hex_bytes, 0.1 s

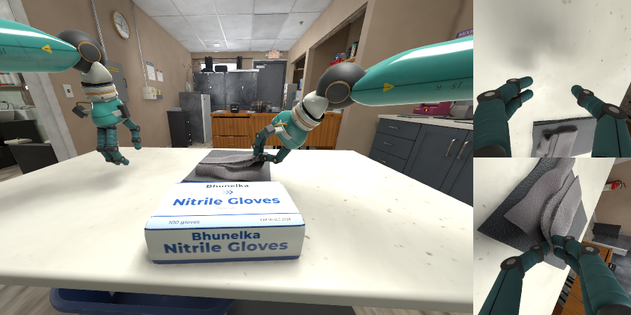R 71 142 425, -45 70 56, -44 -72 54, 2, tips 0 -11 147, 12 6 147, -12 10 148. L -303 138 424, 1 97 25, 4 -25 97, 60, tips 0 39 146, 12 -38 147, -12 -38 146. Head 3 20. Camera 1069, 0 34 94, 100 0 0

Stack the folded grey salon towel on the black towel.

7FC8057DF7FF80F7F3FFF800800800800800800800800800800800800800800800865800800800800800800800800800800800
